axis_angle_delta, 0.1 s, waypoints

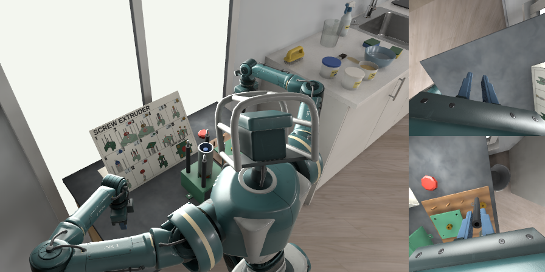R 504 -468 150, 1 -1 -100, 0 -100 1, 17. L 352 271 84, 1 -1 -100, 84 -54 1, 22. Base. Camera -301 483 1090, 55 -49 -68, -65 -76 2

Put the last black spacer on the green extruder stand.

right position: 0.0 0.0 3.9; rotation: -0.48 -0.36 0.80 0.3; gripper: 0.0
left position: 0.0 -0.1 0.0
base: 0.0 0.0 0.0
